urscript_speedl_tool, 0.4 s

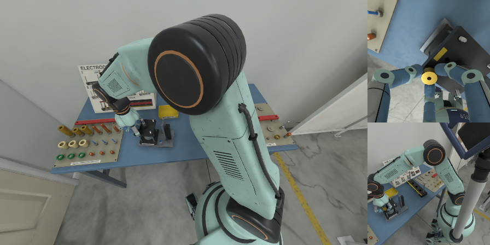R -239 512 320, 0 100 0, 99 0 12, 24, tips 0 -19 146, 17 9 146, -18 12 146. Base. Head -24 54. Camera 1520, 0 81 58, 100 0 0

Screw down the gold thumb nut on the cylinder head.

speedl(in_tool([0.000, 0.000, 0.000, 0.00, 0.00, 0.00]), a=5)
rq_move(192)
set_thumb([0.000, -0.012, 0.000])
set_index([0.012, 0.007, 0.000])
set_middle([-0.007, -0.001, 0.000])
set_base([0.000, 0.000, 0.000])
set_head([0.00, 0.00])
